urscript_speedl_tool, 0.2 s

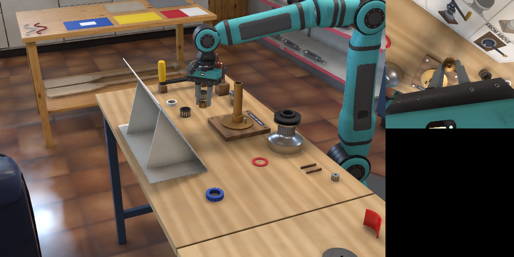R 27 696 1518, -4 99 -10, -92 0 39, 28. Camera 1648, -1 47 88, 100 2 0

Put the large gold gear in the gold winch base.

speedl(in_tool([-0.142, -0.079, -0.227, -0.04, -0.03, 0.32]), a=5)
rq_move(252)
